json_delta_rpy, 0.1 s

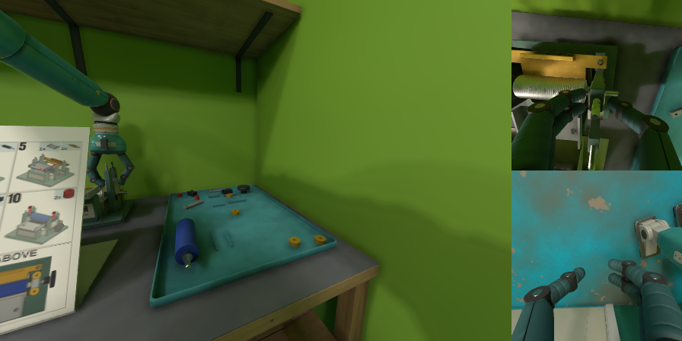R -83 -336 347, 0 0 -100, 34 94 0, 33, tips 0 -26 146, 12 24 147, -12 24 147. L 208 766 910, -5 0 -100, 95 -31 -5, 31, tips 0 24 146, 12 -23 147, -12 -23 147. Base. Head 46 11. Camera 170 67 1046, 68 70 -19, 72 -70 0

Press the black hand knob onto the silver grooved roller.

{"left": {"position": {"x": 0.7, "y": -0.7, "z": 8.0}, "rotation": {"roll": 0.0, "pitch": 0.0, "yaw": 0.5}, "grip": 0.25}}
